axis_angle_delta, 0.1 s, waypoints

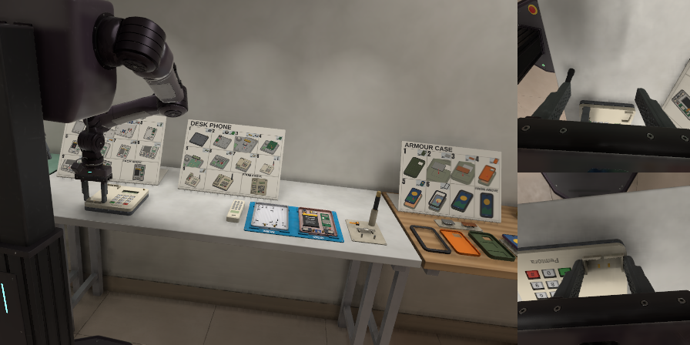R 304 76 818, 0 0 -100, -10 100 0, 53. L 320 296 922, 4 -31 -95, 99 11 0, 88. Base. Camera -756 -647 1400, 93 13 -34, 18 -98 9

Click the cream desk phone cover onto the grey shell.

right position: 0.0 0.0 -0.2; rotation: 0.31 -0.15 0.94 0.5; gripper: 4.4
left position: 0.0 -0.1 0.0; rotation: 0.96 0.22 -0.17 0.4
base: 0.0 0.0 0.0
